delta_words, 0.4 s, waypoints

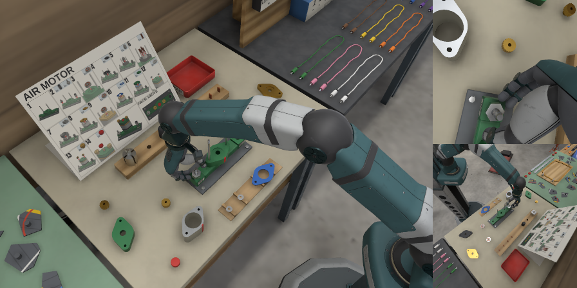R -62 899 543, 57 80 19, -76 60 -24, 43, tips 15 18 124, 21 76 125, 4 76 126. Base. Camera 964, 0 82 58, 100 0 0

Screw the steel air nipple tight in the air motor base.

R right 4 near 4 ccw 53 close 1t500500500i500499500m500500500 B500500500
